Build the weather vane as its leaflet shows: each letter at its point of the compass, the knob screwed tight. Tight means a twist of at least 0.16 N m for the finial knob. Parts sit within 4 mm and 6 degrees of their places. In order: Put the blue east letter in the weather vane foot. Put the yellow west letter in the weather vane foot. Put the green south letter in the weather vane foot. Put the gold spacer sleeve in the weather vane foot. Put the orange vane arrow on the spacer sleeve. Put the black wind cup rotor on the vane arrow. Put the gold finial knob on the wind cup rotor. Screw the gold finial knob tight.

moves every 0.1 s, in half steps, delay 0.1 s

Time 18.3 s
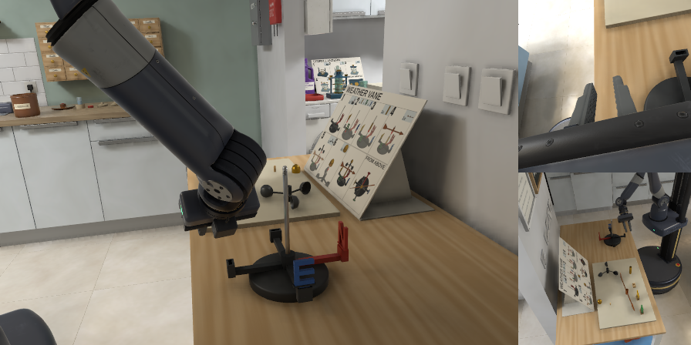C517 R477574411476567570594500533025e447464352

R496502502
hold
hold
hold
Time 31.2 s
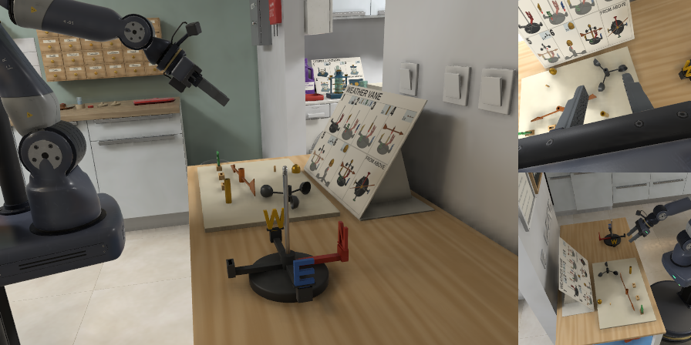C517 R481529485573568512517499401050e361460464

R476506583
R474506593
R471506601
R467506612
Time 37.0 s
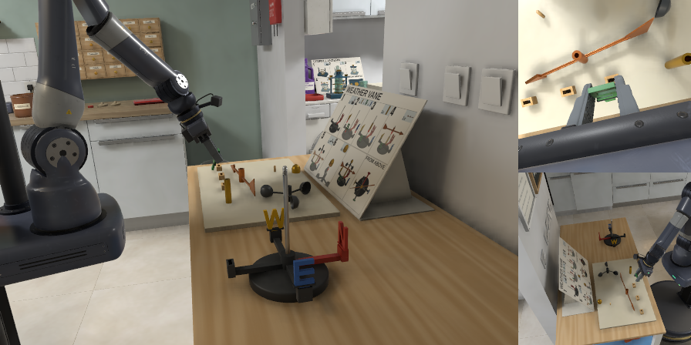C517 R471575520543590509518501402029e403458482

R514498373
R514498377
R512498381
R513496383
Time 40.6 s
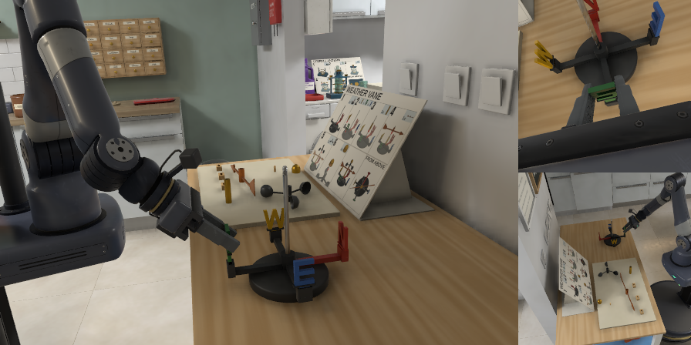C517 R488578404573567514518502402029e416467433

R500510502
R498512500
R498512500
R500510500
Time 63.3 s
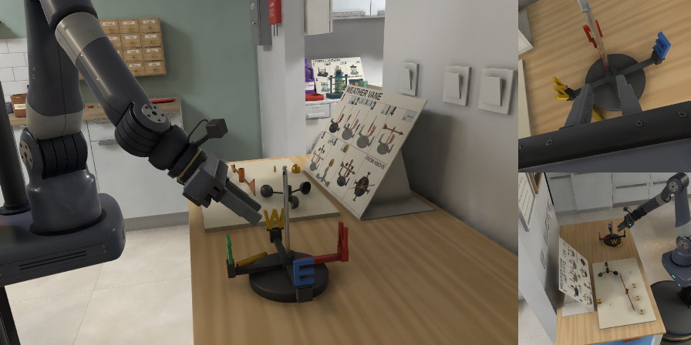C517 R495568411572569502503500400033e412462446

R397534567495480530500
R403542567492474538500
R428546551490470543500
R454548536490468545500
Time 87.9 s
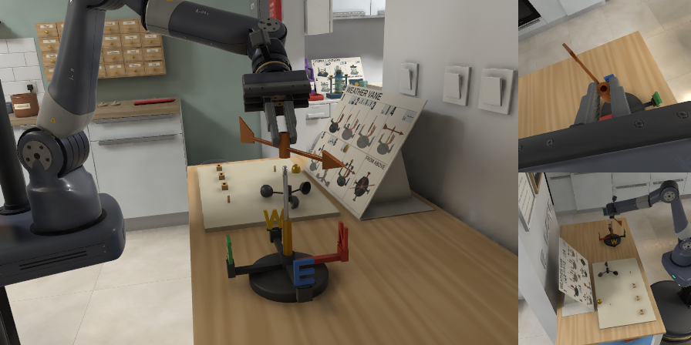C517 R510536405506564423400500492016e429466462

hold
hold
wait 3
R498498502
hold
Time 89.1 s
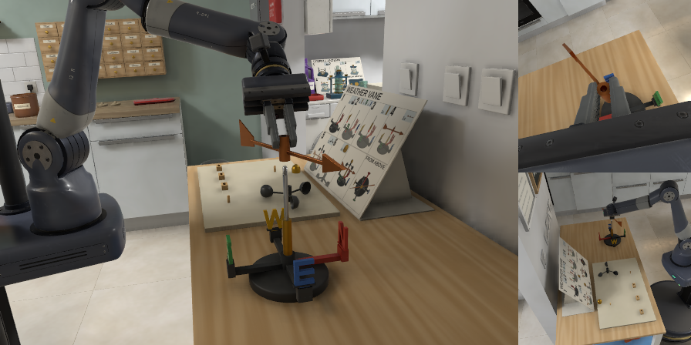C517 R510537405508564423400500490016e429466462

R500510500498494500500
R498508500
R498510500
R498512500
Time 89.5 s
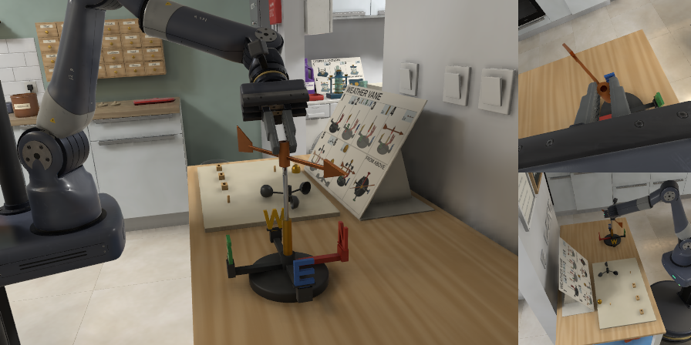C517 R510540405510563423401500487016e428465462

R500510500
R500506500
hold
hold
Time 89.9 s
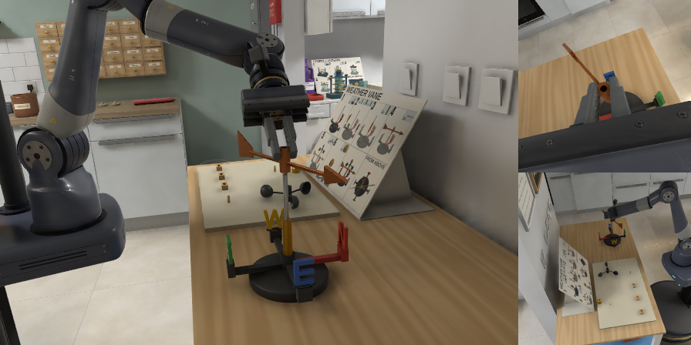C517 R510542405510563423401500487016e429466462

R498518500
R498540500
R500554500
R500560500
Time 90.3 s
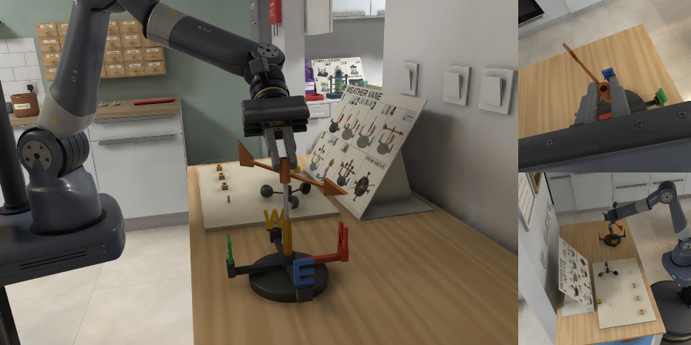C517 R510548405510563423401500487016e431467462

R498562500
R498556498
R500542500
R500524500
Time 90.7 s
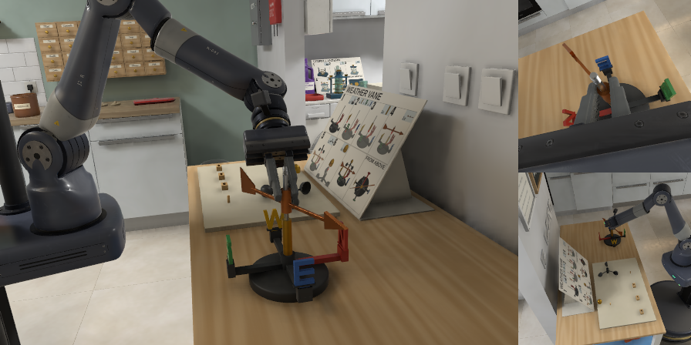C517 R510561405510563423401500487016e437471461

R500512500
R498502500500500498516
hold
hold
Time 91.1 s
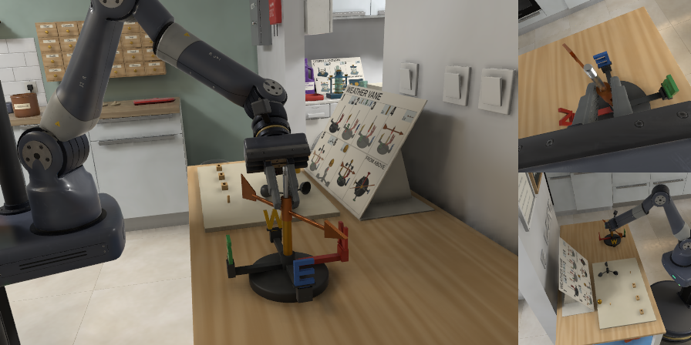C517 R510563405510563423401501487024e439472460

hold
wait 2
R497482516
R494466536500500500504
R491458564500496500500
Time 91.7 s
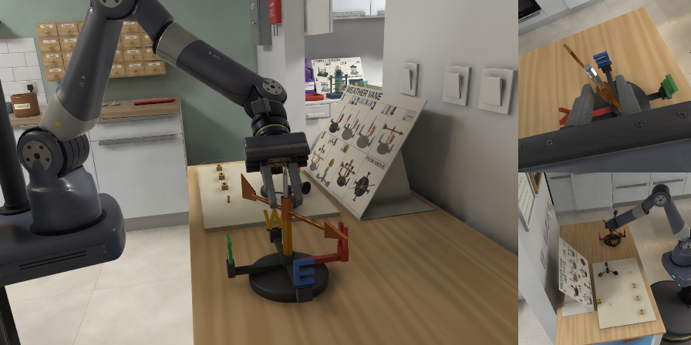C517 R510561406510563423401501487032e438471461

R492462584500492500500
R497488600500488500500
R501518608500482500500
R501532608500480500500
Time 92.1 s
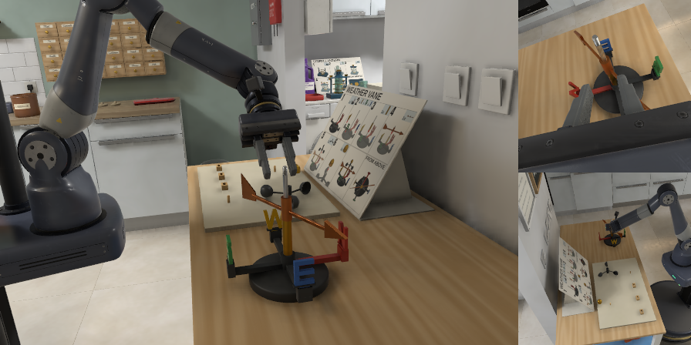C517 R509555424515563424402501481036e432467469

R501534608500480500500
R503536610500478500500
R503534608500478500500
R501536612500478500500
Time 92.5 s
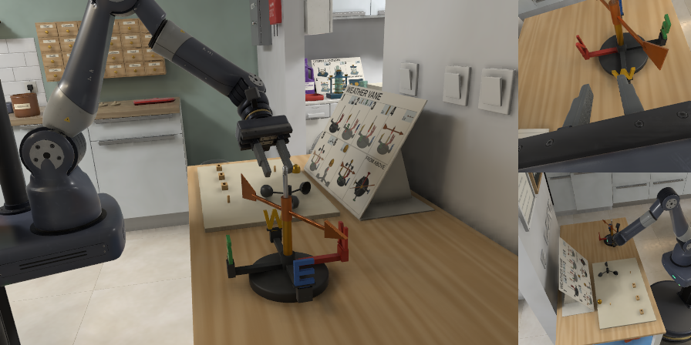C517 R509562448527562427406501466036e432468478

R501536610500478500500
R503534608500478500500
R503534606500478500500
R501532606500480500500
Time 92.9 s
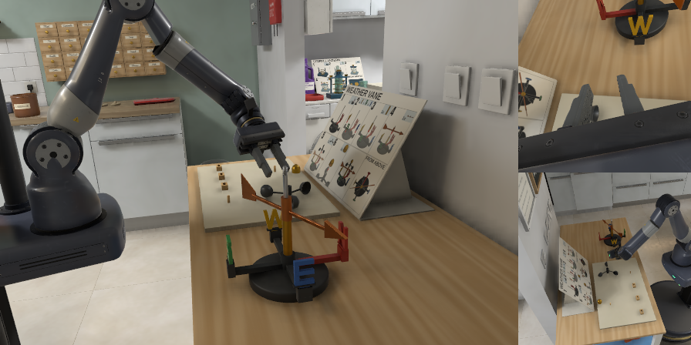C517 R510570473539562432413500451036e434471489

R501530598500482500500
R502524580500484500500
R501520562500486500500
R500512538502492500500
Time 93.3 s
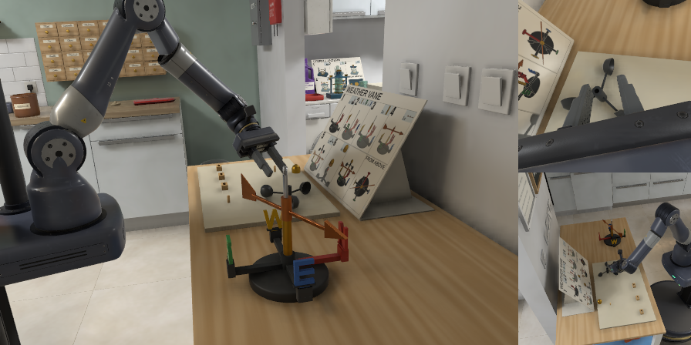C517 R510577494548561437421500439036e436476500

R499506520502496500500
R498502508
R498500502500498500500
hold
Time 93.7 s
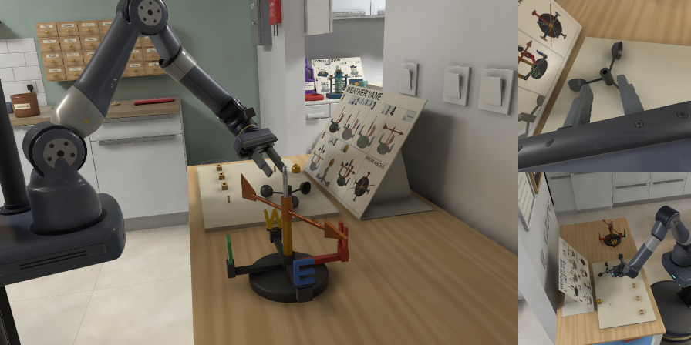C517 R510579500551561440423500436036e436478503

hold
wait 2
R502498496
hold
R500500496
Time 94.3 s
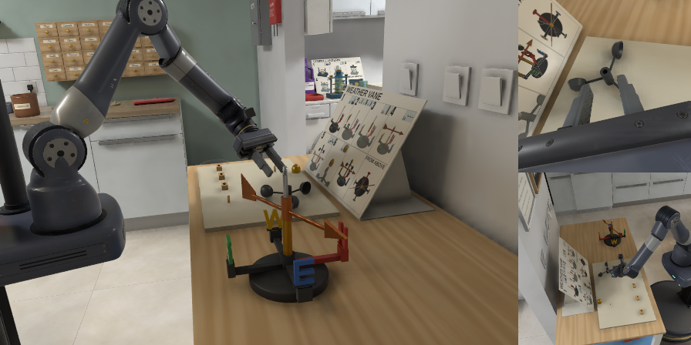C517 R511579500551561440424500435036e436478503

hold
hold
R509512486
R519524471
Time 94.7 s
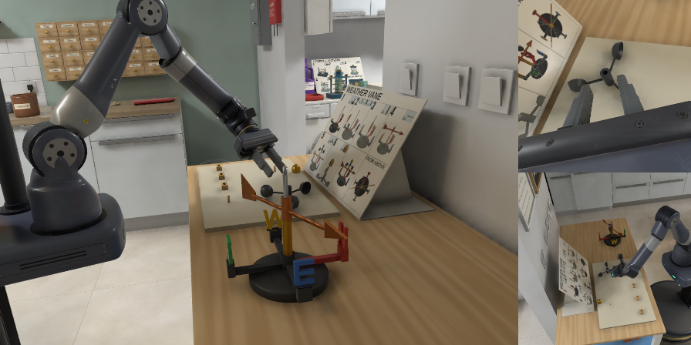C517 R511579500551561440424500435036e436478503

R524532465
R526532465500502500500
R521524471
R511514481
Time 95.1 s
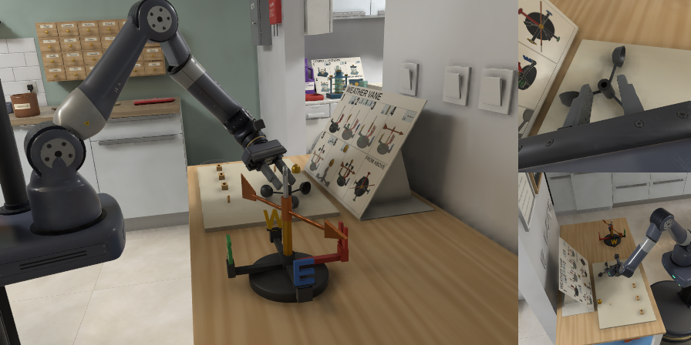C517 R516586493550561439423500436036e442482502

R504506492
hold
hold
R498498498500500500464
hold
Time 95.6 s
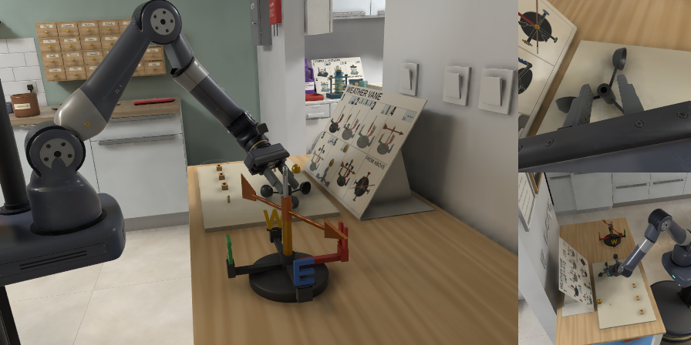C517 R517588491550561439423500436036e444483501

hold
hold
hold
hold
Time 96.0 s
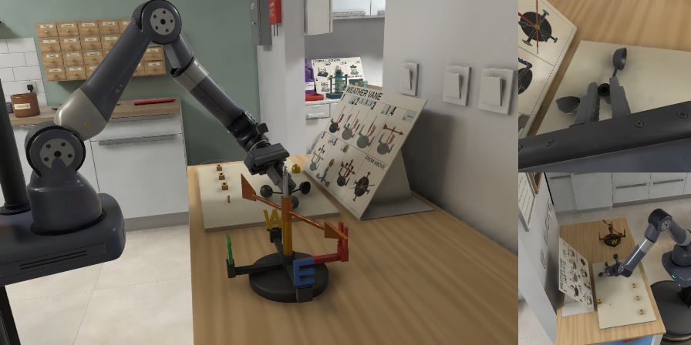C517 R517588491550561439423500436016e444483501

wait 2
R500474498
R500448494
R499424476
R502414454
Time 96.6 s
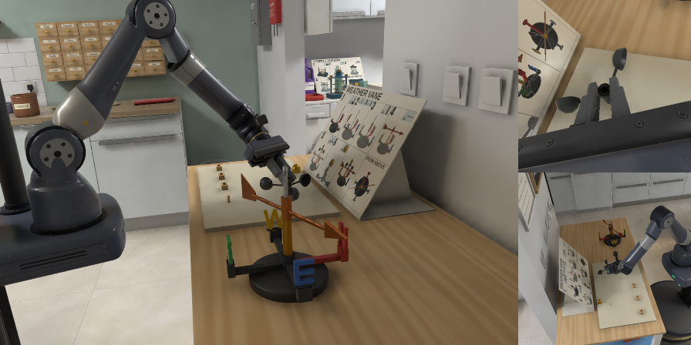C517 R518580490550562439423500436016e441480500

R507424426
R507440404
R509448395
R507448394
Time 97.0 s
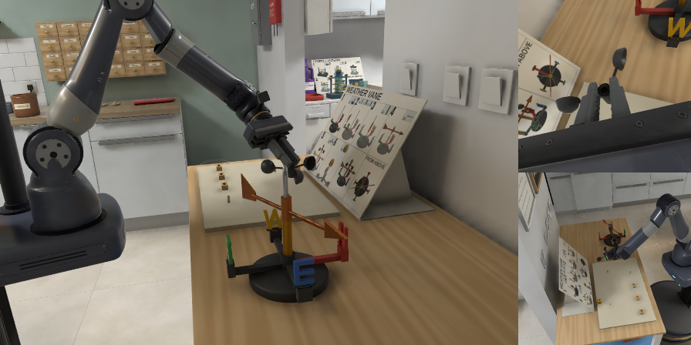C517 R519565473550562440423500436016e433470488

R507450396
R507448394
R509446393
R509448395
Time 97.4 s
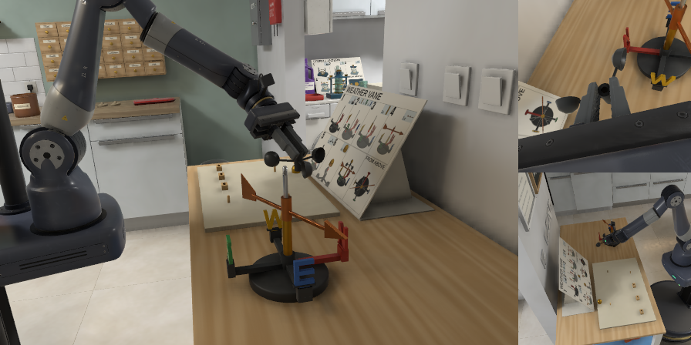C517 R521554450550562440423500436016e427465476

R509448393498500498500
R505448396
R495446398
R483446403
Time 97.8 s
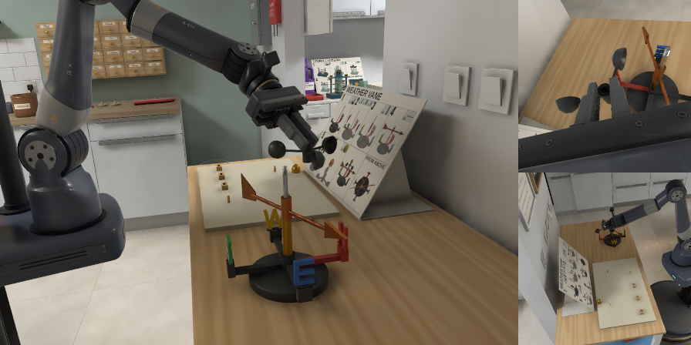C517 R523543427550562439423500436016e422462467

R464450414
R449456428500500498500
R449476444
R462500464
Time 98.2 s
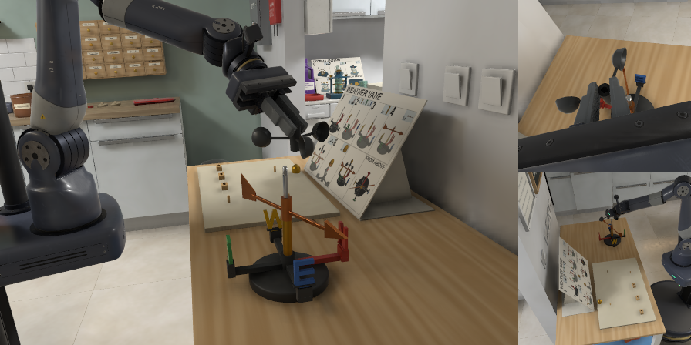C517 R515533409551561440423501436016e412459463

R481512481
R494514494
R500510498
R500504500
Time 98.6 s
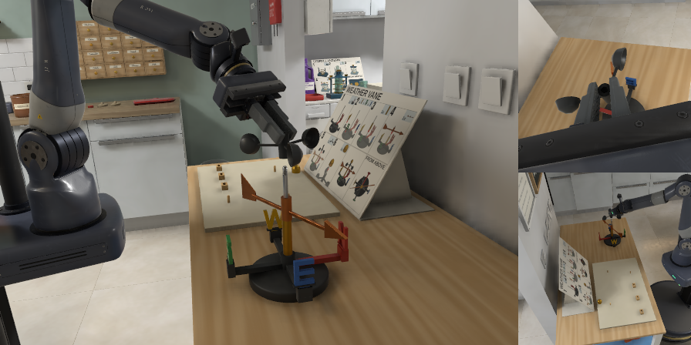C517 R511535405551561440423501436016e409458462

hold
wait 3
R498498502
hold
hold
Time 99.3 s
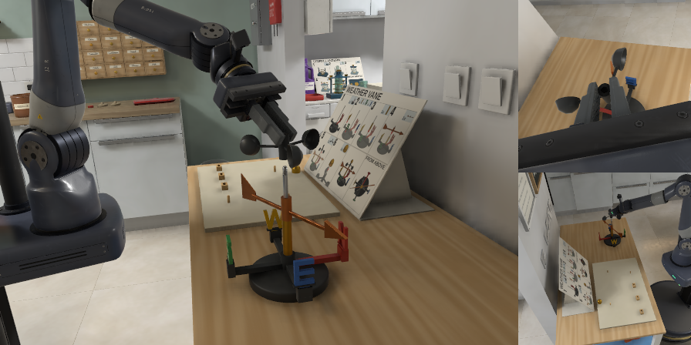C517 R511535406551561440423501436016e410458462

R500500500
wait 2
R498504500
R498510500498500502500
R500512500
R500510500
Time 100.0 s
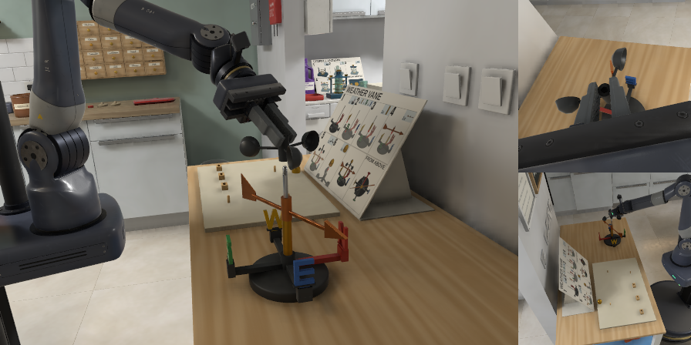C517 R511537406551561439423500436016e410459462

R498510500
R498510500
R500510500
R500510500
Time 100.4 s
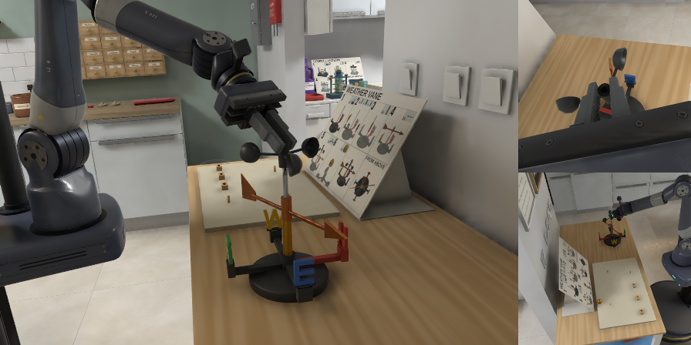C517 R511539406551561439423500436016e411459461

R500510500
hold
hold
hold
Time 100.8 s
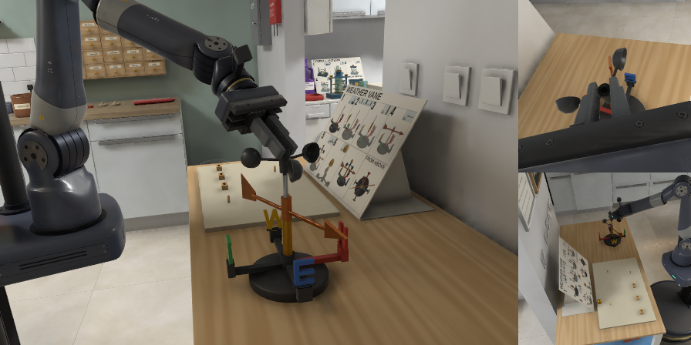C517 R511541406551561439423500436016e413459461

R498514500
R500532500
R500542500
R500542500
